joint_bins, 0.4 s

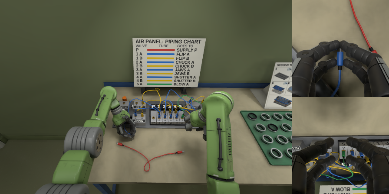R joints 5 -39 91 69 49 -130 -48, 488 -227 161, 31 1 -95, 0 100 1, 19, tips 18 -18 146, 18 18 146, -18 17 147, -18 -17 147. L joints -1 26 47 7 75 -135 6, 517 88 25, -42 -40 -81, -69 73 0, 0, tips 18 5 146, 18 -8 146, -18 -13 146, -18 12 146. Torso joints 773. Base. Head 0 46. Camera 115 0 741, 70 0 -72, 0 -100 0

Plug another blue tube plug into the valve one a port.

128 128 128 128 128 128 128 39 128 128 128 128 128 128 128 128 128 128 128 128 141 131 125 115 147 138 138 0 128 128 128 128 128 128 128 128 128 128 128 128 128 128 128 128 128 128
